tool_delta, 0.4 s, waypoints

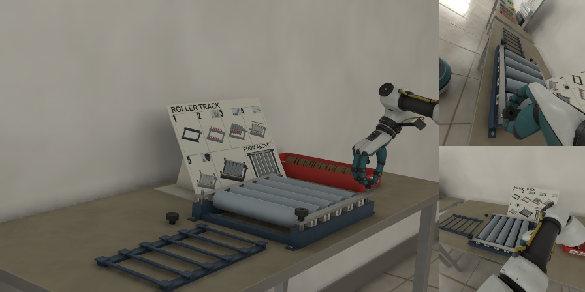R 436 428 1793, 0 100 0, -90 0 -43, 24, tips 15 25 124, 23 64 125, 6 65 125, -10 43 56, -22 42 51. Base. Camera 532, 1 19 98, 100 -5 0

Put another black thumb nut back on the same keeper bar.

R500500507500500499485t501519495i499492498m500489496r500500500l501500500 B500500500
